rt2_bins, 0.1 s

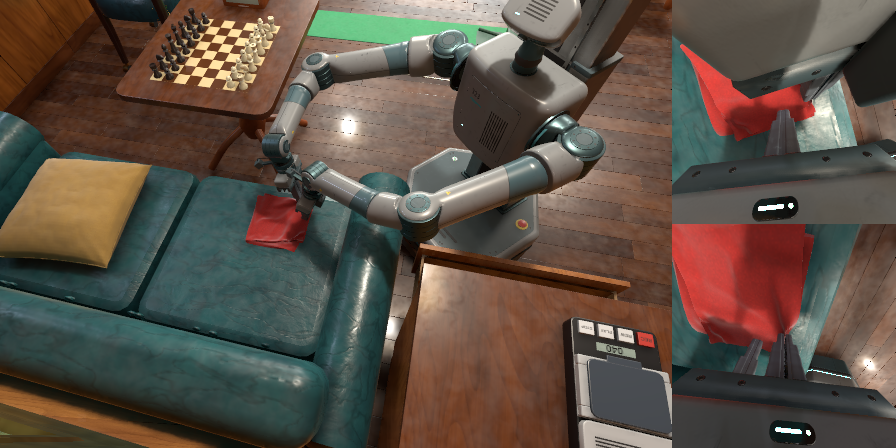R 648 -250 474, -8 23 -97, -70 -70 -11, 2. L 664 -190 466, 17 -17 -97, -81 -58 -5, 0. Camera 885 471 1604, -22 -44 -87, -85 52 -5

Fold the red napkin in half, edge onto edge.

0 128 128 130 135 135 129 253 128 128 128 128 128 128 254
